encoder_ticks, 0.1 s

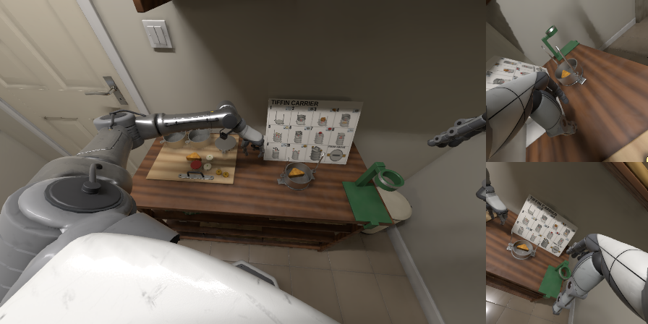R joints 58 82 -20 126 -92 89 -137, 463 -251 423, 0 0 -100, 97 25 0, 104, tips 9 -10 133, 25 112 135, 7 113 135, -11 113 131. L joints 43 60 -52 110 87 -53 -27, 591 201 100, 1 -3 -100, -25 97 -3, 27, tips 13 -20 134, 16 -80 135, 7 -47 80, -11 -44 71. Torso joints 727. Base. Head 25 51. Camera 124 32 660, 57 27 -78, 43 -90 0
2708,2980,1824,3485,996,3061,493,104,9,-10,133,25,112,135,7,113,135,-11,113,131,2542,2727,1459,3300,3034,1441,1737,27,13,-20,134,16,-80,135,7,-47,80,-11,-44,71,727,0,0,2048,2335,2628

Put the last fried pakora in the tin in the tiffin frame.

2710,2980,1822,3485,995,3063,493,104,9,-10,133,25,112,135,7,113,135,-11,113,131,2446,2827,1497,3375,2934,1523,1912,22,13,-22,134,16,-77,135,7,-47,80,-11,-44,71,727,0,0,2048,2335,2628
